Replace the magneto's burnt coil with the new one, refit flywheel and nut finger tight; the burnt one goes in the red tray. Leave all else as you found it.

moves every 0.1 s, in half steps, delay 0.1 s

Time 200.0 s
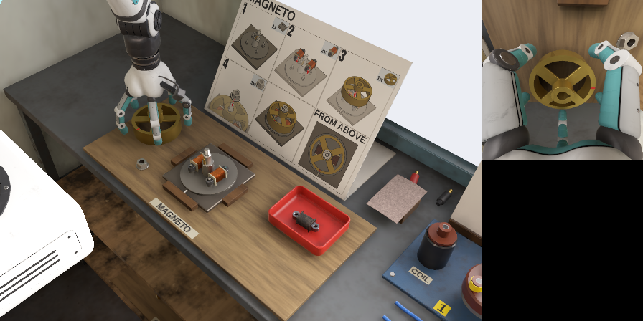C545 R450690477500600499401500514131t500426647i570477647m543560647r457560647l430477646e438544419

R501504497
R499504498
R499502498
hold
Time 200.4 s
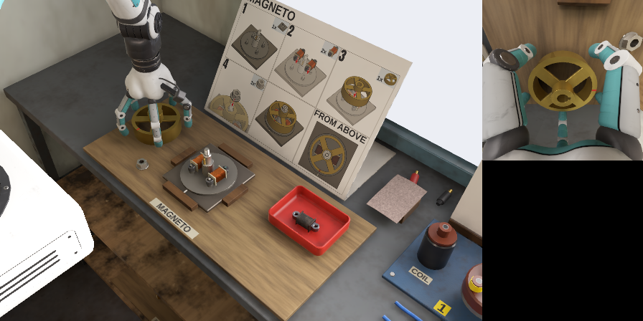C545 R450692477500600499401500514131t500426647i570477647m543560647r457560647l430477646e438545419

hold
Rt500502500i499500500m499499500r501499500l502501500
Rt500506500i496501500m497496500r503496500l505502500
Rt500505500l505502500
Ri496502500m497496500r503496500l505501500
Rt500501500i496502500m497496500r503496500l505501500
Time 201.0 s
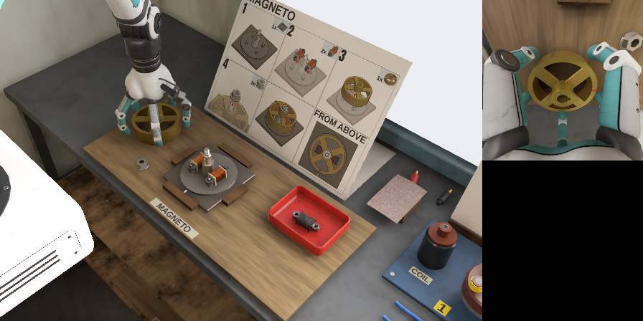C545 R450692477500600499401500514122t500431647i566478647m541556647r460556647l435479646e438545419

Rt500501500i496502500m497496500r503496500l505501500
Rt500502500i496501500m497496500r503496500l505502500
Rt500503500i496501500m497496500r503496500l505502500
Rt500504500i496501500m497496500r503496500l505502500
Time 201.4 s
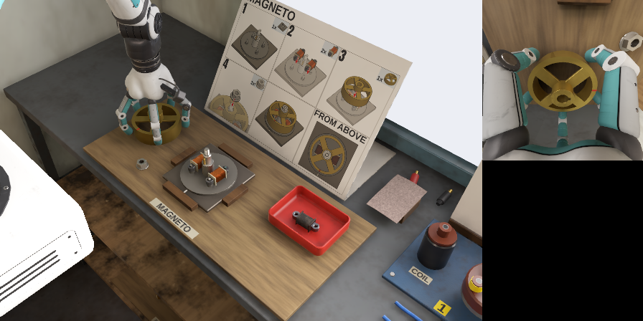C545 R450692477500600499401500514112t500433647i562480647m537551647r463551647l441481646e438545419

Rt500504500i495501500m497496500r503496500l505502500
Rt500504500i495501500m497496500r503496500l501500500
Rt500504500i501500500m501500500r500499500
Rt500503500i494502500m497495500r503495500l506502500
Rt500512499i481506498m489484498r511485498l520507498
Rt500521498i469510495m481474494r519475494l531510494
Rt500523497i466511493m479472492r521472492l534511492
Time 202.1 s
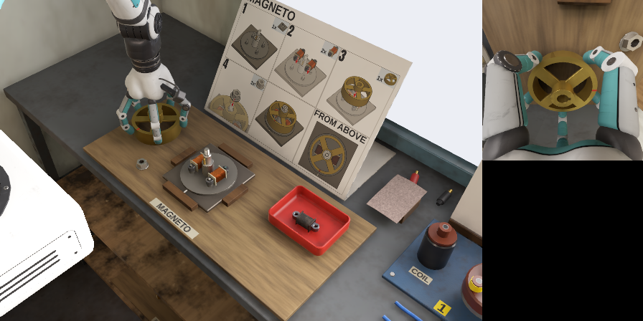C545 R450692477500600500401500514103t500439647i558481647m535548647r466547647l444482646e438545419

hold
Rr520473492
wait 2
R501494497
R501488497
R501482497
R499476498
R499474498
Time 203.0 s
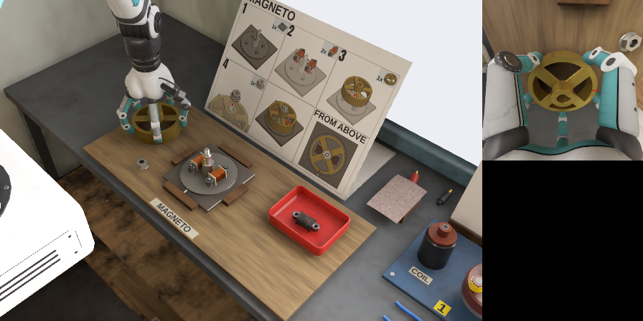C545 R450690477500600499401500514103t500439647i558481647m535548647r466547647l444482646e438544419

R499464498
R502460499
R501460497
R501460497
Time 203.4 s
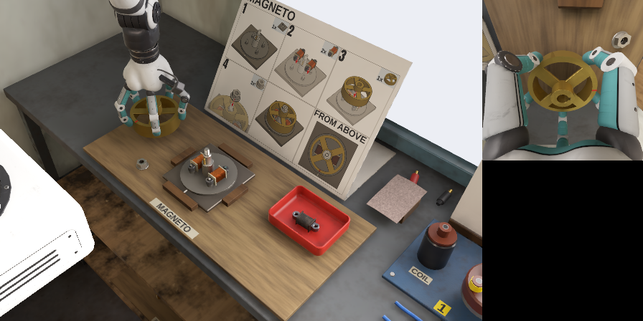C545 R450684477500600500401500514103t500439647i558481647m535548647r466547647l444482646e438539417

R499456498
R499450498
R498446496
R501442497
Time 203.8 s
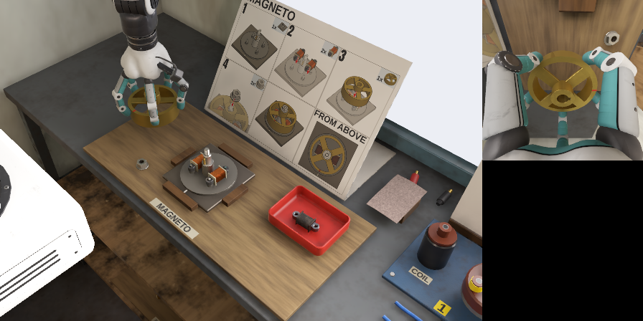C545 R450676477500600500401500514103t500439647i558481647m535548647r466547647l444482646e437532414

R502440495
R511448481
R523460469
R533478457
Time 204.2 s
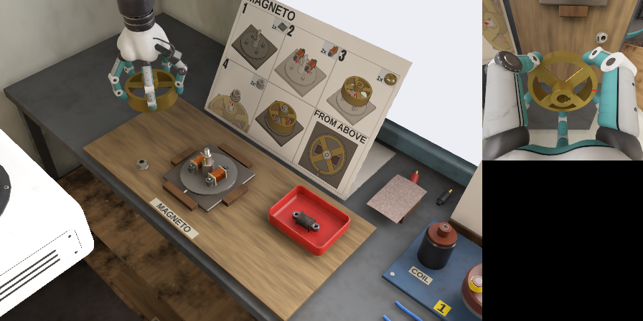C545 R451665475500600500401500514103t500439647i558481647m535548647r466547647l444482646e438524409

R535488454
R538492450
R538494450
R539494452
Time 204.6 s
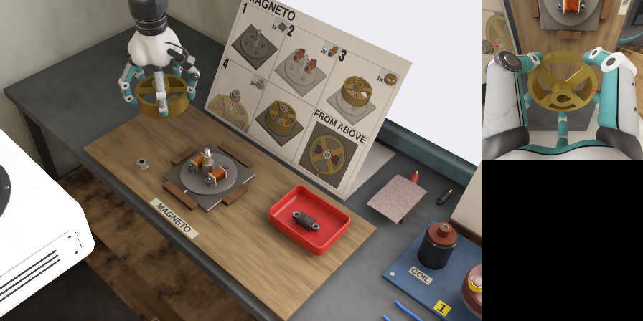C545 R459664465500600500401500514103t500439647i558481647m535548647r466547647l444482646e442520405

R536494451
R537492453499502498500
R536494451
R535494454
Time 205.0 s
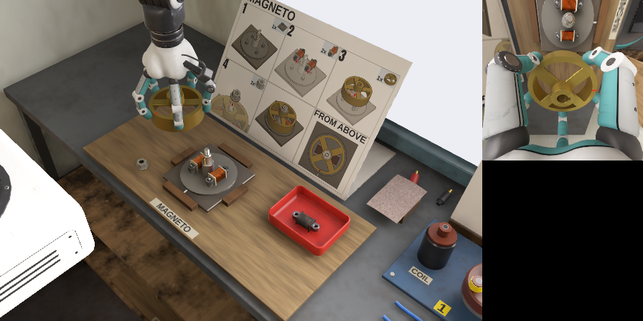C545 R467664455500600499401500514103t500439647i558481647m535548647r466547647l444482646e447517401

R535492457i467510493r519472492l533512492
R533492457
R529494459
R525494465
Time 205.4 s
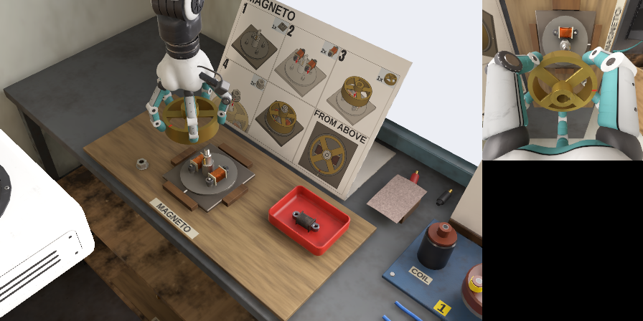C545 R475664446500600499401500514103t500439647i558481647m535548647r466547647l444482646e451515397

R525494468
R522496472
R516500474
R511506481
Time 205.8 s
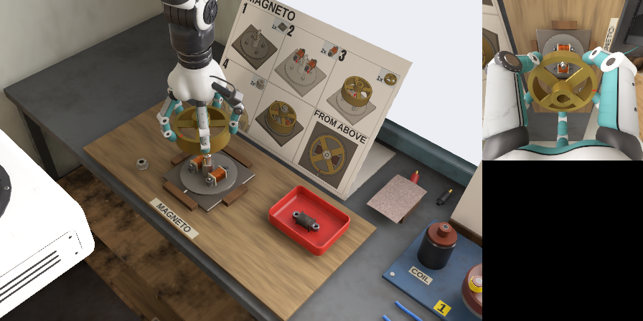C545 R480665440500600499401500514103t500439647i558481647m535548647r466547647l444482646e454514394

R507510488
R504510494
R501508497
R499504498
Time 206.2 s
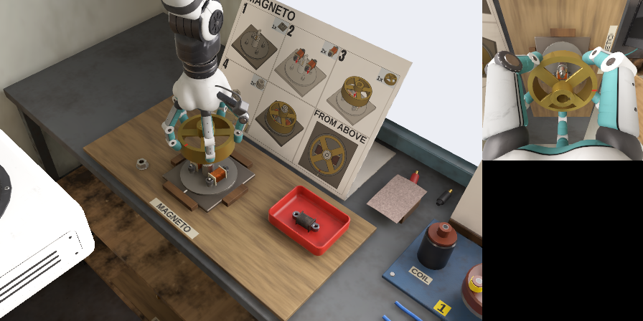C545 R481668438500600499401500514103t500439647i558481647m535548647r466547647l444482646e456516396

R499502498
R501500497
R500500496
hold
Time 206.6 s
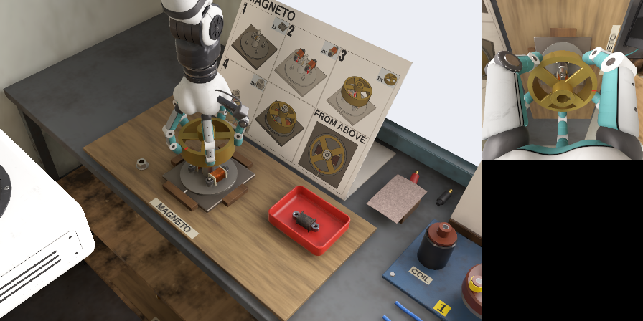C545 R481670438500600499401500514103t500439647i558481647m535548647r466547647l444482646e457517396

hold
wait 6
R499496498
R499500498
R499504498
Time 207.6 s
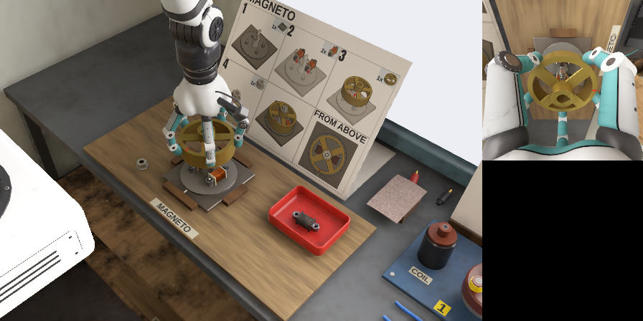C545 R481671438500600499401500514103t500439647i558481647m535548647r466547647l444482646e457518397

R499506498
R497508499
R498508501
R500508500
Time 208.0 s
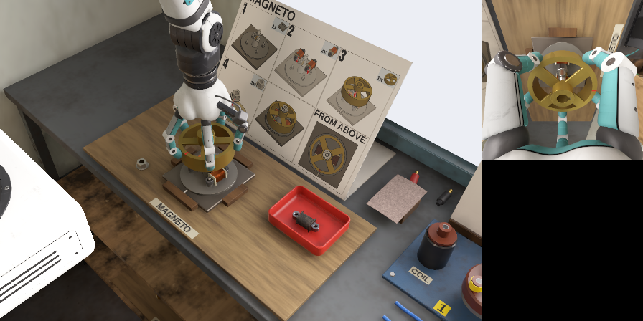C545 R481674438500600499401500514103t500439647i558481647m535548647r466547647l444482646e457520399

R501508497
R500506496
R500504496
R499502498
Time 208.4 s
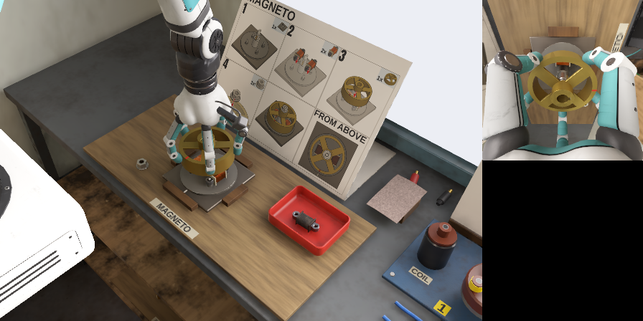C545 R481677438500600499401500514103t500439647i558481647m535548647r466547647l444482646e458522400

R499500498
R499498498i466509493l532513492
R501498497
hold
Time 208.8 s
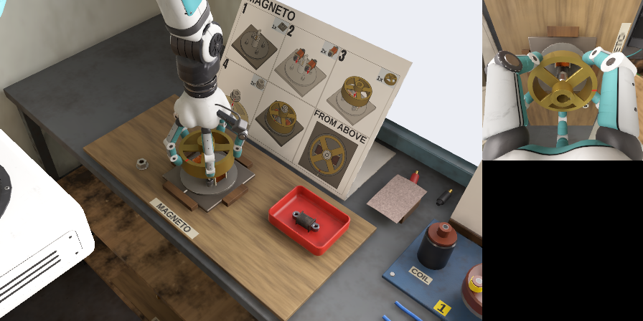C545 R481678438500600499401500514103t500439647i558481647m535548647r466547647l444482646e458524400

R501494497
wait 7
R501496497
R501498497m479474493
R501500497
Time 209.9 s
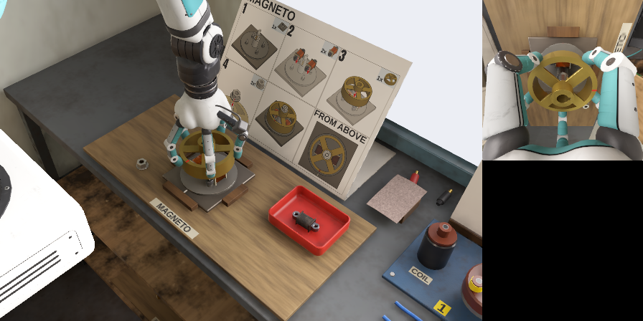C545 R481679438500600499401500514103t500439647i558481647m535548647r466547647l444482646e459524401

R499500498
R498498496
R498498496
R501498497
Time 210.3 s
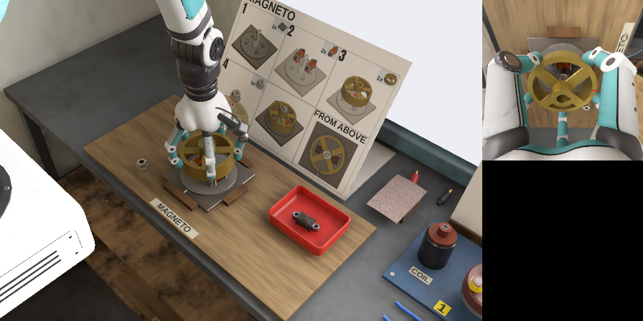C545 R481680438500600499401500514103t500439647i558481647m535548647r466547647l444482646e459525401

R501498497
R499498498
R498498496
R499496498
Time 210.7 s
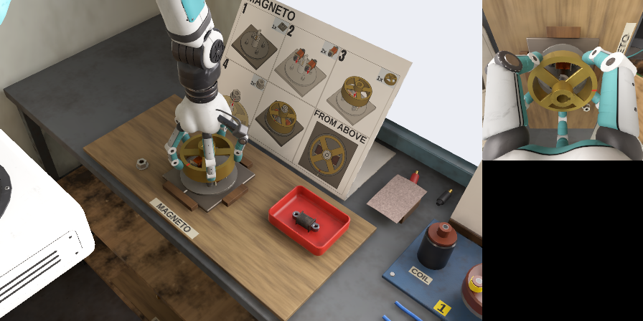C545 R481681438500600499401500514103t500439647i558481647m535548647r466547647l444482646e459526402

hold
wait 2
R501496497
R501498497
R501498497
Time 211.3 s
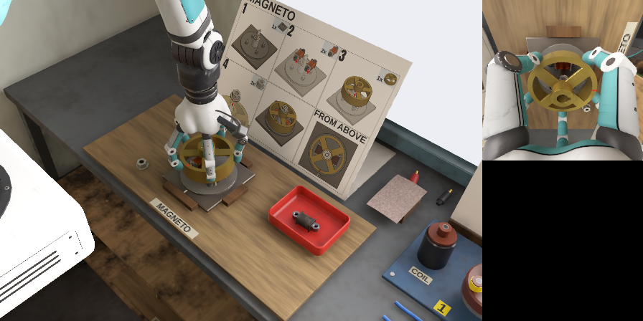C545 R481682439500600499401500514103t500439647i558481647m535548647r466547647l444482646e459526402

R500498496
R498498496
R499498498
R501498497
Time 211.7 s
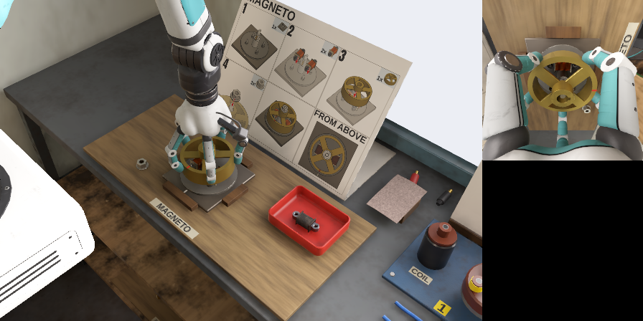C545 R481683438500600499401500514103t500439647i558481647m535548647r466547647l444482646e459527402

R501498497
hold
hold
hold
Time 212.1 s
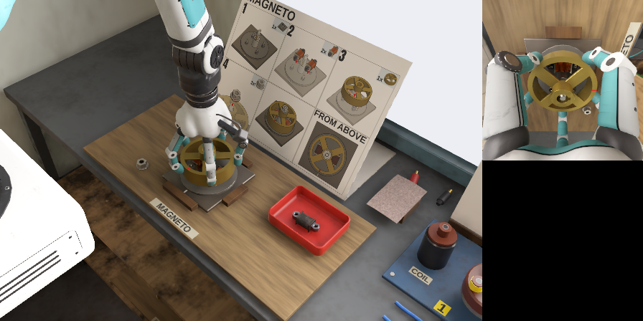C545 R481684438500600499401500514103t500439647i558481647m535548647r466547647l444482646e460528403

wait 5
R499496498
R499498498
R499498498
R501498497
R501498497
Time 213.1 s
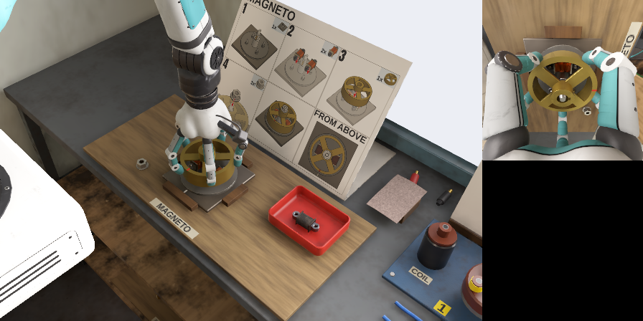C545 R481684438500600499401500514103t500439647i558481647m535548647r466547647l444482646e460528403

R499500498
R499500498
hold
R499496498
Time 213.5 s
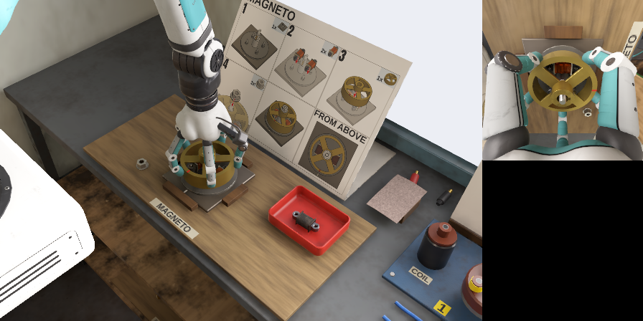C545 R481686438500600499401500514103t500439647i558481647m535548647r466547647l444482646e460529403

hold
hold
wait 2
R501496497
R499498498
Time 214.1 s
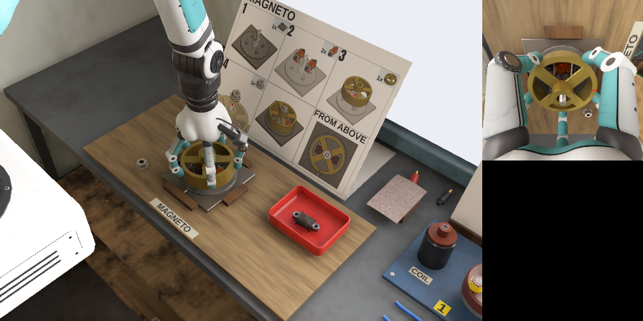C545 R481686438500600499401500514103t500439647i558481647m535548647r466547647l444482646e460530404

R499498498
R499498498i467510493l533512492
R499498498
R499498498
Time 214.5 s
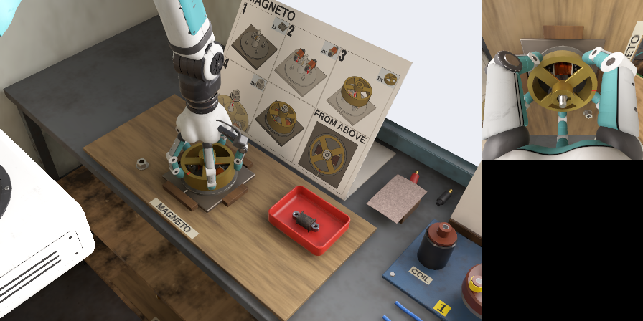C545 R481687438500600499401500514103t500439647i558481647m535548647r466547647l444482646e460531404

R501498497
hold
R501500497
hold
hold
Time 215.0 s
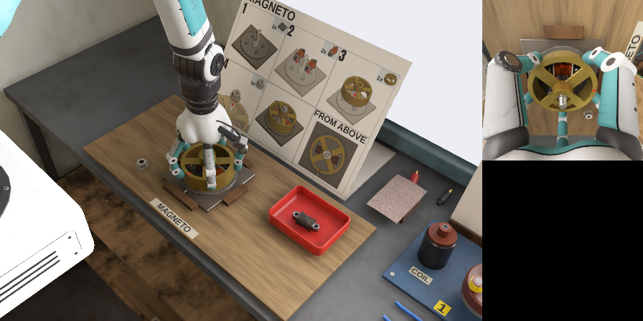C545 R481687438500600499401500514103t500439647i558481647m535548647r466547647l444482646e461531404

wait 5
R499504498t500513499i481506498m488485498r511484498l519507498
Rt500501500i498501500m499498500r501498500l502501500
R501502497t500499500i501500500m500501500r500501500l499500500
R501500497
Rt500499500m499500500r499500500l499500500
R500498496i500499500m500500501r499500500
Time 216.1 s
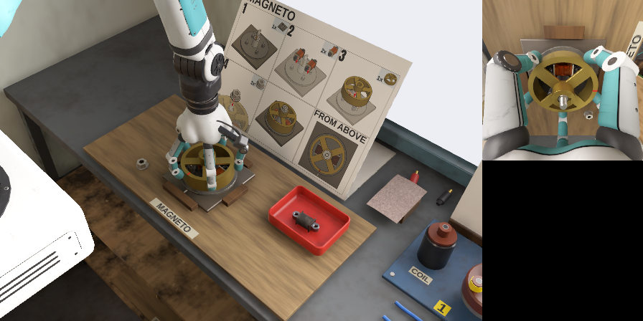C545 R481688439500600499401500514108t500437647i561481647m536550646r465549647l442481646e461531404

R500496496t500496500i503498500m502503500r497503500l496498500
Rt500493500i508497500m505507500r493508500l491497500
R498494496t500491500i509497500m506508500r493510500l490497500
R498492496t500495500i505499500r495506500
R501486497l497499500
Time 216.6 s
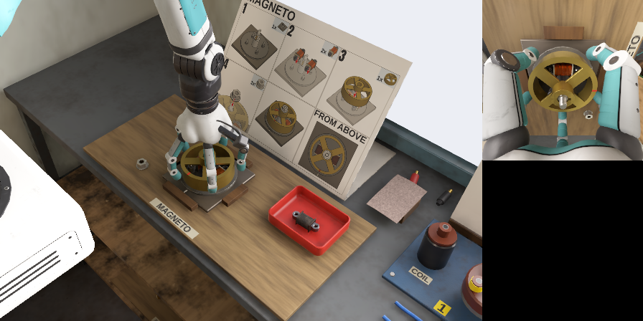C545 R481687438500600499401500514126t500428647i568478647m541557647r458557647l433478647e460530404

R501482497
R501478497
R499476498
R499470498
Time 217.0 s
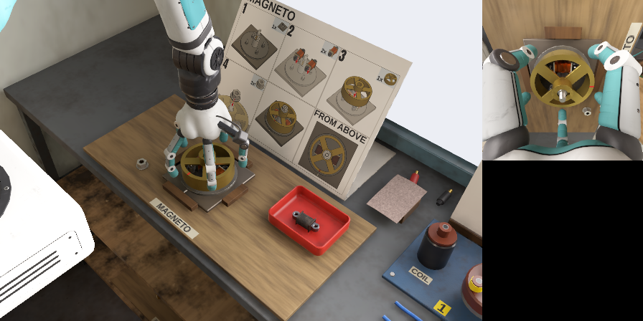C545 R481683438500600499401500514128t500428647i569478647m542559647r457558647l431478647e459527402

R498468496
R501478497
R501492497
hold
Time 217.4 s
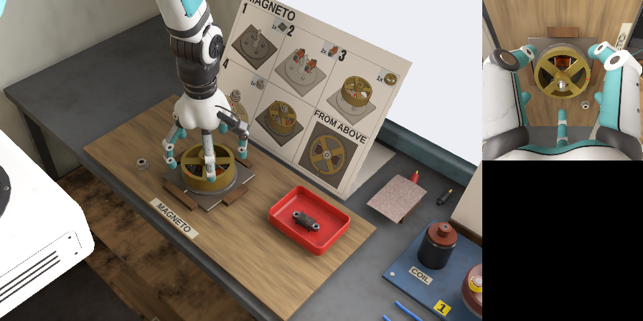C545 R481678438500600499401500514128t500428647i569478647m542559647r457558647l431478647e458524400

hold
R499486498501496502500t500505500i497501500m499498500r502498500l503501500
R499474498501492502500t500509500i493502500m497495500r504495500l507502500
R498468496502490499500t500511500i491503500m495493500r506493500l509503500
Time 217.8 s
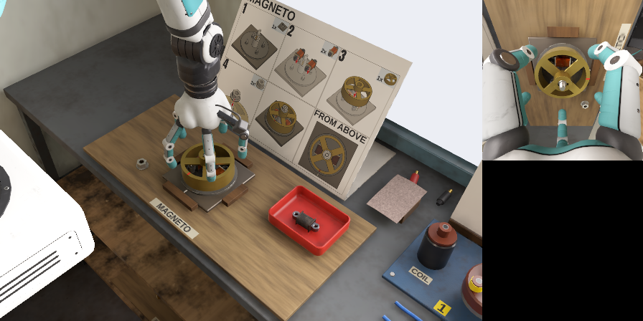C545 R481676439500600499401500512125t500431647i567478647m542558647r458557647l433478647e458522399

R494468496500488500500t500508500i490503500m494491500r507491500l510503500
R481472502500482500500t500505500i489503500m493491500r507491500l511503500
R470480506500478500500t500503500i489503500m493491500r507491500l511504500
R461492508500476500500t500504500i489503500m493491500r507491500l511504500
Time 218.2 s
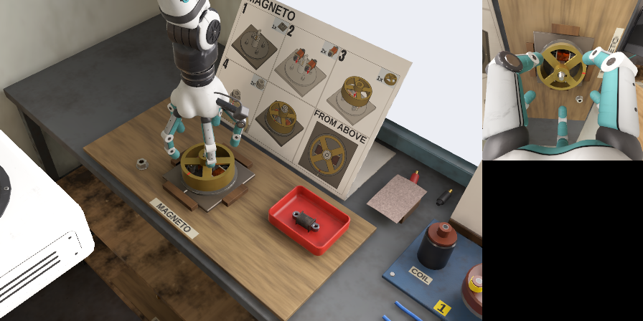C545 R478670439500600500400500501101t500441647i555482647m535547647r466547647l445482647e454517397

R458500509500476500500t500506500i489504500m493491500r507491500l511504500
R457502508500476500500t500508500i489504500m493491500r507490500l511503500
R456502506500478500500t500509500i489504500m493491500r507490500l511503500
R457500508500478500500t500510500i489504500m493491500r507490500l511504500
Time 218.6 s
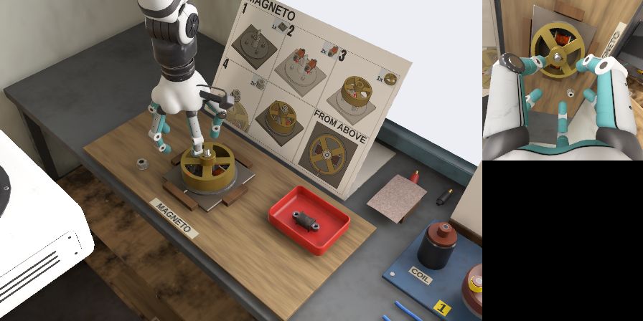C545 R469671441500600499402500483078t500449647i542486647m526537647r474536647l458486647e449517400

R457500508501476502500t500511500i489504500m493490500r506491500l511504500
R457502508501476502500t500511500i489503500m493490500r506491500l511504500
R457502508500478500500t500511500m493490500r503495500l507502500
R455502508500478500500t500511500i494502500m497495500r504495500l505502500
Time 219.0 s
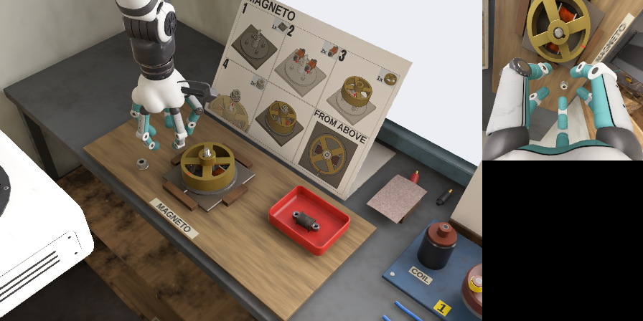C545 R459671443500600499406500466050t500462647i529491647m518525647r482525647l471491647e444517402

R455502508500478500500t500511500i496502500m497496500r503496500l504501500
R457504508501478502500t500503499i494502498m496494498r504494498l506502498
R459506507501478502500t500509496i485505493m491487493r510487493l516505493
R465516506500480500500t500503500i500499500m500500499r501500500l501500500
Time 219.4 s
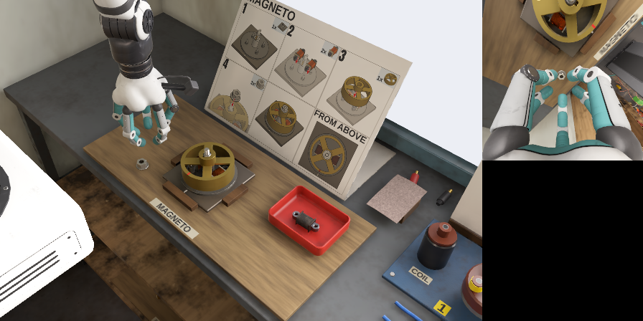C545 R450672446500600499413500450033t500473646i522493646m513518646r486519646l478493646e438518404

R471526505500484500500t500505499i495501498m497497498r503496498l504501498
R485532501t500497502i507498503m505506503r496506503l493498503
R495534498t500498501l495498502
R500532496
